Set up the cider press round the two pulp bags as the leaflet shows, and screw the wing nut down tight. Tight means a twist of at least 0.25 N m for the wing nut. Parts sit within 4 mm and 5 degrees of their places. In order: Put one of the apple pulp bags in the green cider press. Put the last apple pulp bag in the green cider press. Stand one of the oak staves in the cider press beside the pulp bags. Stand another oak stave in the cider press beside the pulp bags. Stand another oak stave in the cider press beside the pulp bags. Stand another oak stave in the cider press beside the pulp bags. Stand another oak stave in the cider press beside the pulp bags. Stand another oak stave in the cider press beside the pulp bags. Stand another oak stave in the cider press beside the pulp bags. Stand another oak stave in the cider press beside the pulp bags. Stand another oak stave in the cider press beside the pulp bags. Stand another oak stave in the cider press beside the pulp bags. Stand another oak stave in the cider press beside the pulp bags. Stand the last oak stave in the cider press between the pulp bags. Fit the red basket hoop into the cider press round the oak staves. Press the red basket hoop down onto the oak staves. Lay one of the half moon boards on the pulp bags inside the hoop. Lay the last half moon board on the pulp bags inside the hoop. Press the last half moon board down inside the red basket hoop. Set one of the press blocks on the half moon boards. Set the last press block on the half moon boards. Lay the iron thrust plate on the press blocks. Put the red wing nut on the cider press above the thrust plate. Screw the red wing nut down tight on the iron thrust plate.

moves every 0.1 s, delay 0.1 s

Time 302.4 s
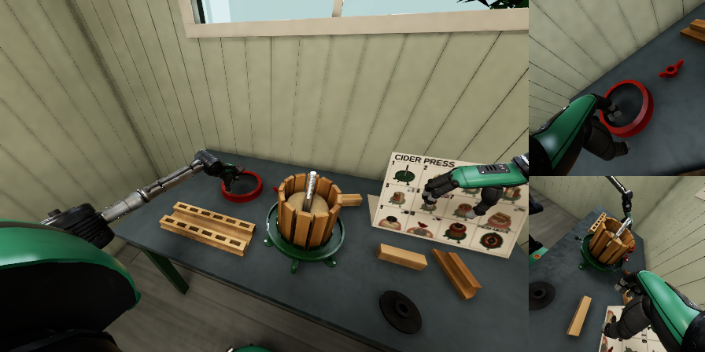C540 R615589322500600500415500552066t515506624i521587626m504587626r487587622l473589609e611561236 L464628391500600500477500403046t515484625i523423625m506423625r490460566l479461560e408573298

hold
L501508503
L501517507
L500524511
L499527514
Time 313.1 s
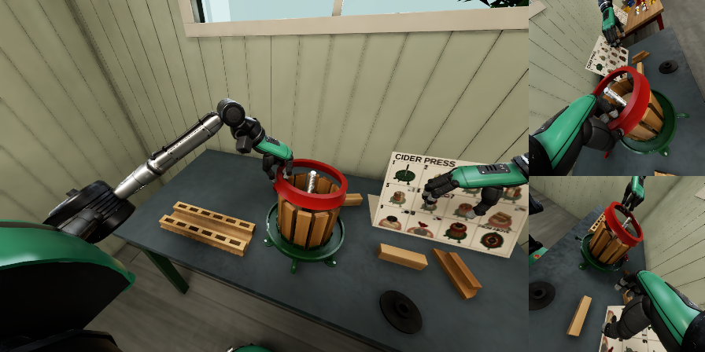C540 R615589322500600500415500552066t515506624i521587626m504587626r487587622l473589609e611561236 L508583346500600500401500485000t514460623i523445624m501446623r490457556l478458551e417567308

hold
hold
Lt509467482i495524487m504513493
L500499499
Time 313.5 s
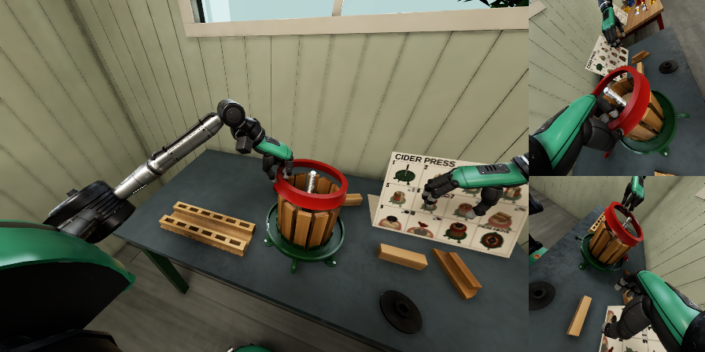C540 R615590322500600500415500552066t515506624i521587626m504587626r487587622l473589609e611561236 L508583346500600500401500485000t514460623i523445624m501446623r490457556l478458551e417567308

L500500498t507467482m501512493
Lm496509495
hold
Lt509467482i496523488m499512493
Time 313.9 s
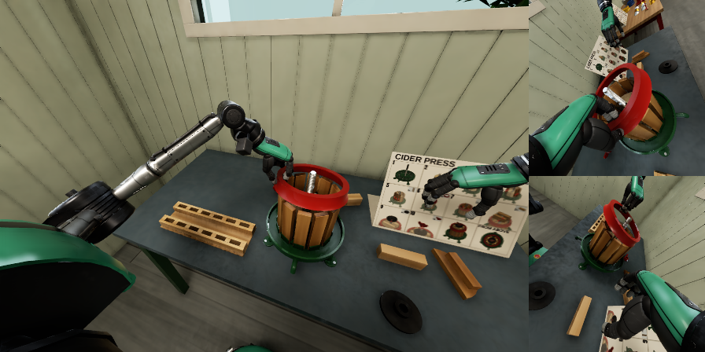C540 R615590322500600500415500552066t515506624i521587626m504587626r487587622l473589609e611561236 L508583346500600500401500485000t514460623i523446623m506446624r490457556l478458551e416567307

hold
L500498499502500498500
L501498499506500498500
L501500499510501499500
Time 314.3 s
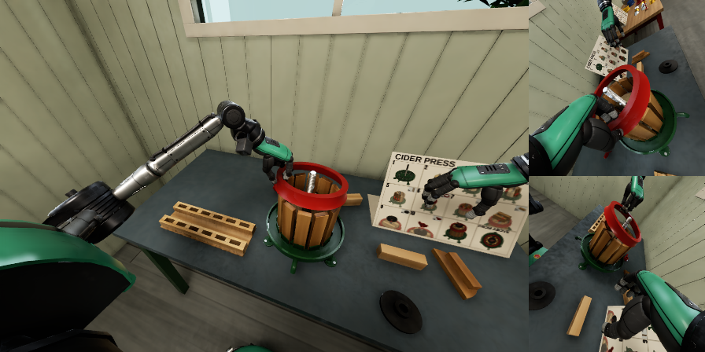C540 R615590322500600500415500552066t515506624i521587626m504587626r487587622l473589609e611561236 L508584346500600501401500484000t513460623i522446623m504446624r490457556l478458551e416567307

L501502499511501499500
L501503499508501498500
L500503499504501498500
L500503499
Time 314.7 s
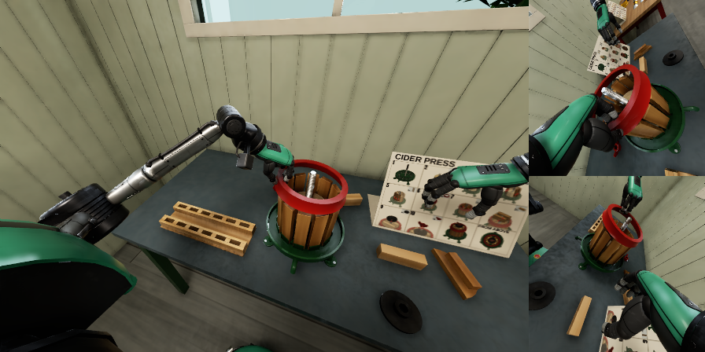C540 R615590322500600500415500552066t515506624i521587626m504587626r487587622l473589609e611561236 L509585346500599515401502486000t513460623i522446623m504446624r490457556l478458551e414567306

L500503499
L500503499
L500503500
L500503500
